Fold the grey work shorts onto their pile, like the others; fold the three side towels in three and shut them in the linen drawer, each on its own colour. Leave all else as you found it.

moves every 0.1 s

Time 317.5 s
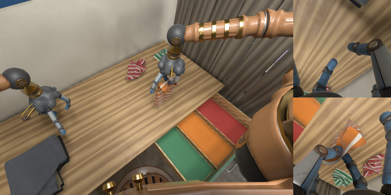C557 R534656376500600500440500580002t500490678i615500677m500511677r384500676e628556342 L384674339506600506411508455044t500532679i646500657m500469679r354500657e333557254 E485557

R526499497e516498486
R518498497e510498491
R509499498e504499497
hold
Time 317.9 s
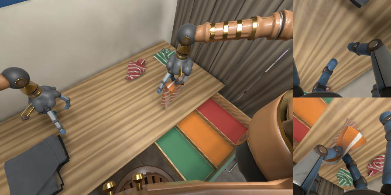C557 R542656376500600500440500580002t500490678i615500677m500511677r384500676e634555337 L384674339506600506411508455044t500532679i646500657m500469679r354500657e333557254 E485557

R500500499
hold
hold
hold
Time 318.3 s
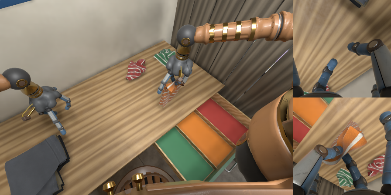C557 R543657375501600500440501580002t500490678i615500677m500511677r384500676e634555337 L384674339506600506411508455044t500532679i646500657m500469679r354500657e333557254 E485557

hold
R500499499
hold
hold
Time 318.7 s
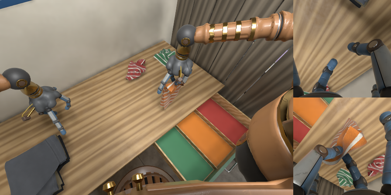C557 R542657375501600500440501580002t500490678i615500677m500511677r384500676e634555337 L384674339506600506411508455044t500532679i646500657m500469679r354500657e333557254 E485557

hold
R500499498
hold
hold
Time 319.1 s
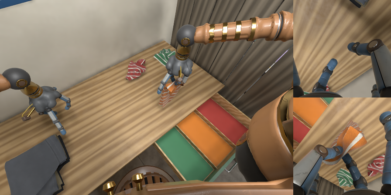C557 R542657375501600500440501580002t500490678i615500677m500511677r384500676e634555337 L384674339506600506411508455044t500532679i646500657m500469679r354500657e333557254 E485557

hold
hold
hold
hold
